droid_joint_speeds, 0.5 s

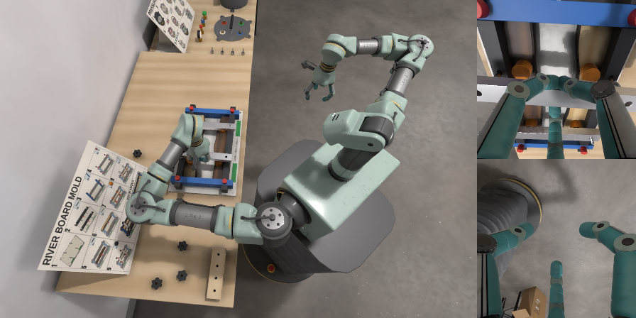R joints 119 76 -108 132 -116 113 -56, 334 -355 170, 0 1 -100, -29 -96 -1, 64, tips 0 -40 147, 35 20 147, -35 20 146. L joints 81 45 -75 118 -135 123 106, 437 200 116, 1 -2 -100, 21 98 -2, 16, tips 0 8 144, 5 1 144, -29 -20 146. Torso joints 377. Base. Camera 6 358 1002, 34 -27 -90, -65 -76 -1

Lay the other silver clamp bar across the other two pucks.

[0.00, 0.00, 0.00, 0.00, 0.00, 0.00, 0.00, 0.55, 0.000, 0.000, 0.000, 0.000, 0.000, 0.000, 0.000, 0.000, 0.000, -0.02, 0.00, 0.01, 0.00, -0.01, 0.00, 0.06, 0.84, 0.000, 0.000, 0.000, 0.000, 0.000, 0.000, 0.000, 0.000, 0.000, 0.000, 0.000, 0.000, 0.000]
